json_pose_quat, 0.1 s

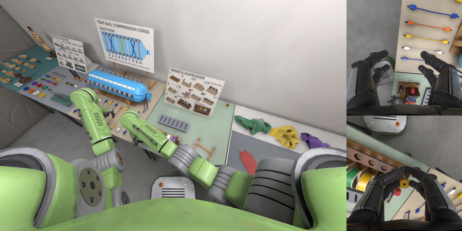R 385 207 87, 0 0 -100, -8 100 0, 0, tips 18 -4 146, 18 6 147, -18 18 146, -18 -18 146. L 466 423 177, 10 12 -99, 96 -28 6, 69, tips 18 43 147, 18 -43 147, -18 -43 147, -18 43 147. Base. Head 0 57. Camera 103 3 813, 54 0 -84, 0 -100 0
{"right": {"position": [0.385, 0.207, 0.087], "rotation": [0.000, -0.042, 0.999, 0.002], "gripper": 0.000, "thumb": [0.018, -0.004, 0.146], "index": [0.018, 0.006, 0.147], "middle": [-0.018, 0.018, 0.146], "ring": [-0.018, -0.018, 0.146]}, "left": {"position": [0.466, 0.423, 0.177], "rotation": [0.018, -0.795, -0.602, -0.076], "gripper": 0.069, "thumb": [0.018, 0.043, 0.147], "index": [0.018, -0.043, 0.147], "middle": [-0.018, -0.043, 0.147], "ring": [-0.018, 0.043, 0.147]}, "base": [0.000, 0.000, 0.000], "head": [0.001, 0.999]}

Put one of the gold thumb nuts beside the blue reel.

{"right": {"position": [0.384, 0.207, 0.085], "thumb": [0.018, 0.012, 0.138], "index": [0.018, -0.018, 0.133], "middle": [-0.018, -0.004, 0.137], "ring": [-0.018, 0.004, 0.137]}, "left": {"gripper": 0.070, "thumb": [0.018, 0.042, 0.147], "index": [0.018, -0.042, 0.147], "middle": [-0.018, -0.042, 0.147], "ring": [-0.018, 0.042, 0.147]}, "head": [-0.001, 0.999]}
